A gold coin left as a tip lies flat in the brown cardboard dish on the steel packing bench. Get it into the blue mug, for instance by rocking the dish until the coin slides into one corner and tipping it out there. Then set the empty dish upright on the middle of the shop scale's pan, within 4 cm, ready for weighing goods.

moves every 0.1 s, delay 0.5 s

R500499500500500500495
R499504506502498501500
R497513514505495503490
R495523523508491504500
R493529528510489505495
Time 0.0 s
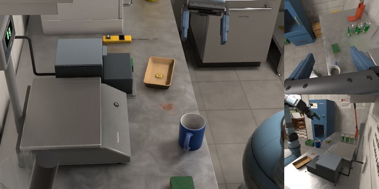C540 R546663496494561421400493502094e657610521

R492532531511488506500
R493532531512487506495
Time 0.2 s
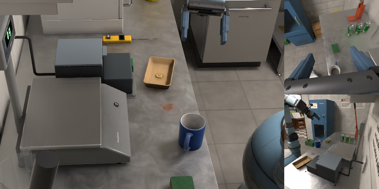C540 R545663497495562422400492501093e656610522

R493531530512487506500
R493530529512487506495
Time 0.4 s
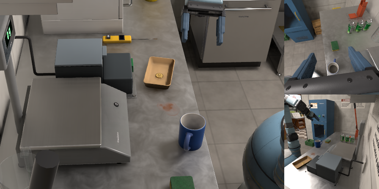C540 R545668501498566425401489494084e653610522

R493529529512488506500
R492528528513488507495
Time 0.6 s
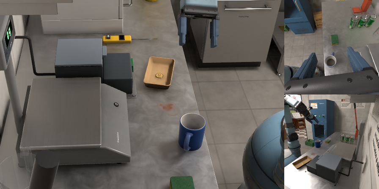C540 R543675508501572430402486484080e648610523

R492528527512487507500
R493527525512487506495
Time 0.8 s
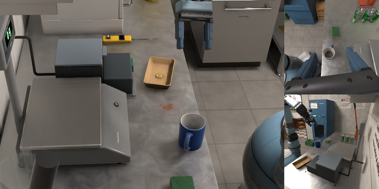C540 R541682514504577437405484474075e643610524

R493527524512488506500
R493525523512488506495
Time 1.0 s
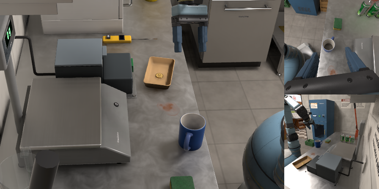C540 R540689520506583444409483464070e640610525

R492525523512487506500
R492524522512487507495
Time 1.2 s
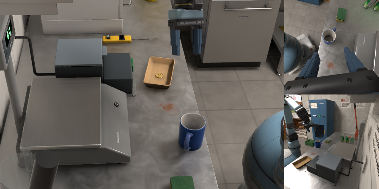C540 R538695526507588453413482453065e636611525

R493523521512488507500
R493521520513488507495
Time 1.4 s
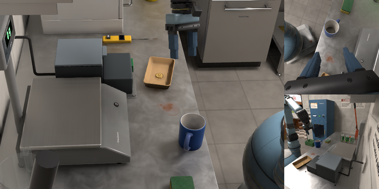C540 R537701531507592461419483444060e634611526

R492521519513487506500
R493520518512487506495
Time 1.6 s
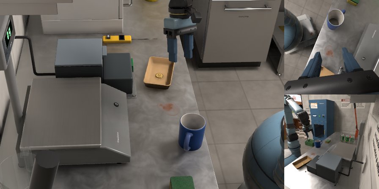C540 R535707536507595470425485435055e631612526

R493520517512488507500
R493519516512488507496
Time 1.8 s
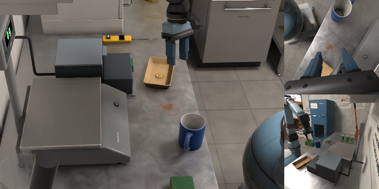C540 R534712541504598478432487428050e630612526

R493518515512488506500
R493517514512488506495
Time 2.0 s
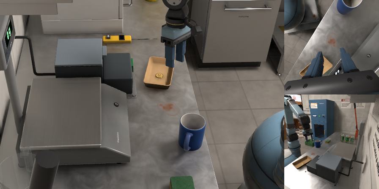C540 R532717545502599488440492420045e629612526

R493516513512487507500
R493516512512487507500
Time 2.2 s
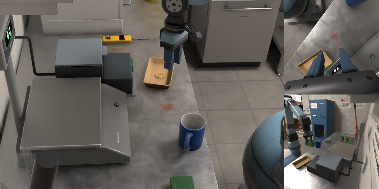C540 R531722549498600497448496415040e628612526

R493515511512488507500
R493514510511488506500
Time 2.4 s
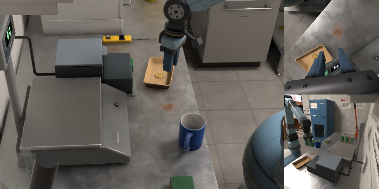C540 R529726552494600505456502410036e626612526

R494512508510489506500
R495509506509491505500
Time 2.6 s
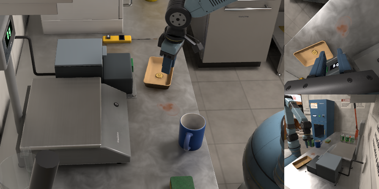C540 R528730555489599513464508407031e626613526

R497505503506494503500
hold
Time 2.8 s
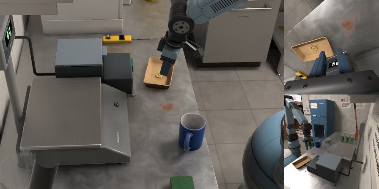C540 R526734557482596520472515405031e625613525

hold
hold
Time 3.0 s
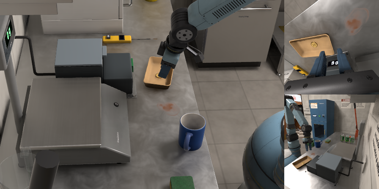C540 R525737559477594526480521404031e624613525

hold
hold
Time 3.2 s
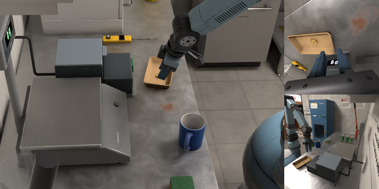C540 R524739560473592529484525405031e623613524

hold
R501497501
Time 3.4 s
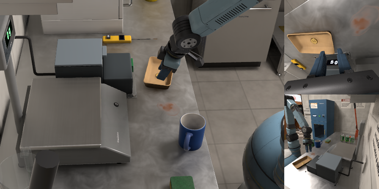C540 R524739560473592529484526405031e623613524

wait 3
R496515503
R491532506e469509504
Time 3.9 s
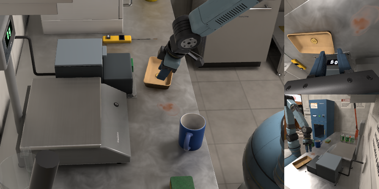C540 R524738560473592529484526405031e623613524

R489537507
R492529508500500500470
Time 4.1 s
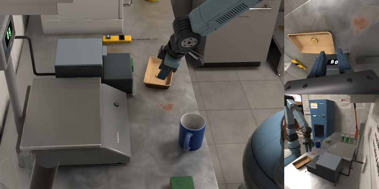C540 R524738560473592529484526405031e623613524

R494520505
R496512504
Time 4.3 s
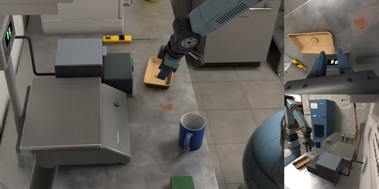C540 R524740560473592529484526405031e621614524

R498504502
hold
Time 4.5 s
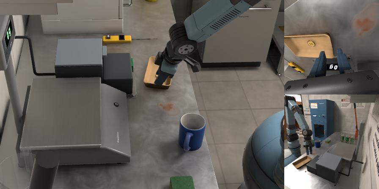C540 R521749562473592529484526405031e613616526

hold
hold
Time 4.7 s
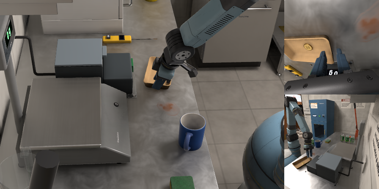C540 R520754563473592529484526405019e608618526

hold
hold
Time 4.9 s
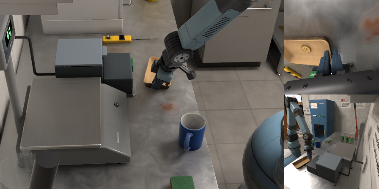C540 R519756564473592529484526405003e606619526

R500483500
R501467500
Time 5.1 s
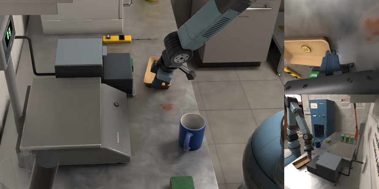C540 R519756564473592529484526405002e606619526

R501454501500500501500
R501454501
R501469500
R500488500
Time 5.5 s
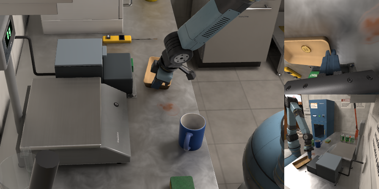C540 R519755564473592529485526405002e608618526

hold
hold
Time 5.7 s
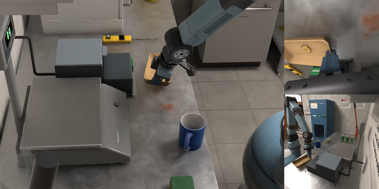C540 R519747564473592529484526405002e615616526

R502487493497501497500
R504474483492503494500
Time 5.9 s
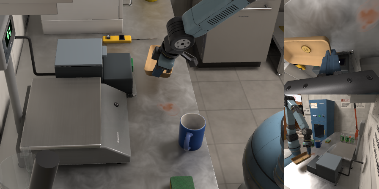C540 R520738564472592529484526405002e620614526

R507465471489505492500
R507464463487505491500
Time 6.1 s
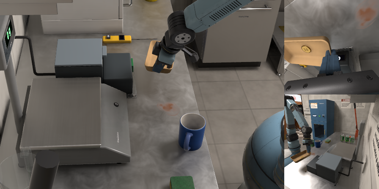C540 R519737564472592529484526405002e620614526

R508466456487505491500
R508471453486505491500
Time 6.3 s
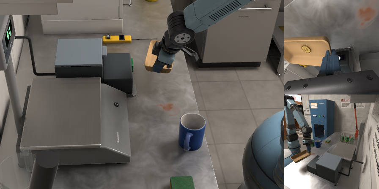C540 R519737563473592529484525405002e621614526

R508475449486504491500
R509479448487504492500
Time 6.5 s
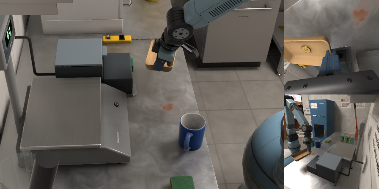C540 R520730559478595523482520404002e625613526

R509482446487505492500
R509483445487505493500
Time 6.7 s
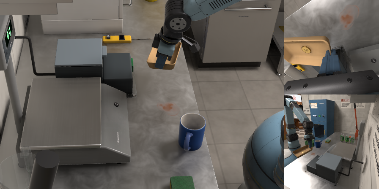C540 R522723550485598515480512403002e627612525

R509485445487505493500
R509485445487505493500
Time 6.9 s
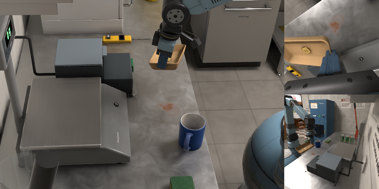C540 R523717540491599506477503403002e629612524

R508487446486505493500
R509487444485505494500
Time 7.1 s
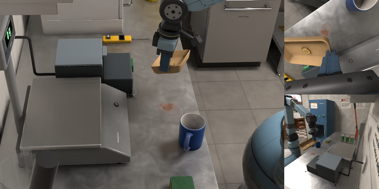C540 R525713529496600497474496404002e629612523

R509487444485505494500
R508486446484506493500
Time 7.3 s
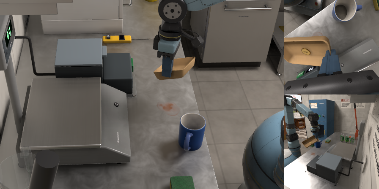C540 R526710517501599488470488405002e630612522

R507487449483506493500
R506488454483506494500
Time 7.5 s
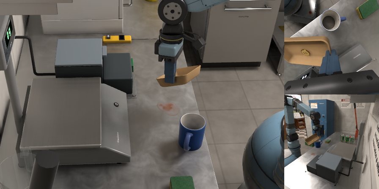C540 R528707506505597478466481408002e629612521

R505490464485505495500
R503493475488504496500
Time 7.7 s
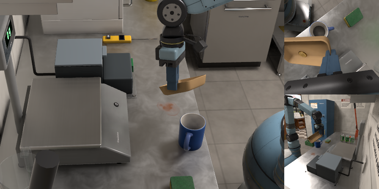C540 R529705494508594468461473412002e629612520

R502495487492503498500
hold
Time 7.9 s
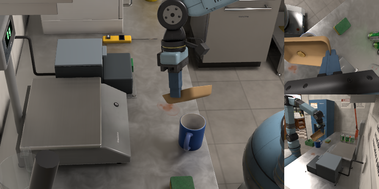C540 R531702482511590457456465417002e628612520

hold
hold
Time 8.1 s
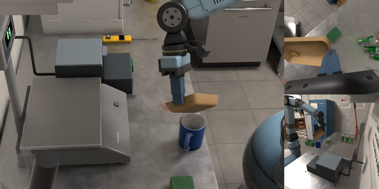C540 R532700473512583446452458423002e628612519

R497497507495501498500
R493495514490503497500
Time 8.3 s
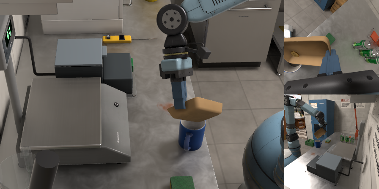C540 R532699469512579440449453428002e627612519

R490495521485504496500
R490495523483504495500e482504513
